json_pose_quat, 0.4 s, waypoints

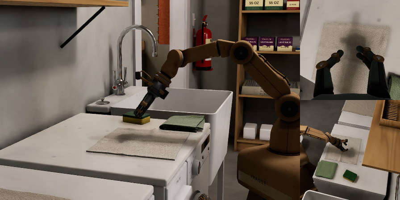R 470 -269 91, 61 -11 -79, -45 -86 -23, 29, tips 0 -22 122, 10 21 123, -10 21 123. Camera 1028 967 415, -43 -88 -20, -90 44 -1
{"arm": {"position": [0.470, -0.269, 0.091], "rotation": [0.034, -0.910, 0.258, -0.323], "gripper": 0.029, "thumb": [0.000, -0.022, 0.122], "index": [0.010, 0.021, 0.123], "middle": [-0.010, 0.021, 0.123]}}

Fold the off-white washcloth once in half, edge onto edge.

{"arm": {"position": [0.510, -0.111, 0.118], "rotation": [0.038, -0.903, 0.365, -0.224]}}
